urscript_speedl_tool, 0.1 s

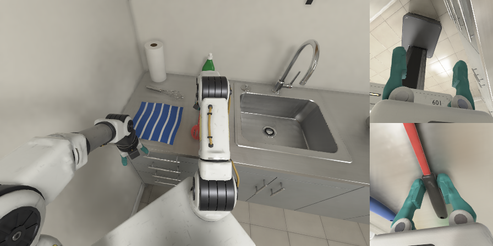R 94 672 640, 1 100 5, -98 0 18, 19. L -190 555 274, 0 100 0, 82 0 57, 72. Camera 1598, 0 79 62, 100 0 0

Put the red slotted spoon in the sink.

speedl(in_tool([0.038, -0.004, -0.070, -0.02, -0.08, -0.04]), a=5) # right
rq_move(222) # right
speedl(in_tool([0.000, 0.000, 0.000, 0.00, 0.00, 0.00]), a=5) # left
rq_move(0) # left
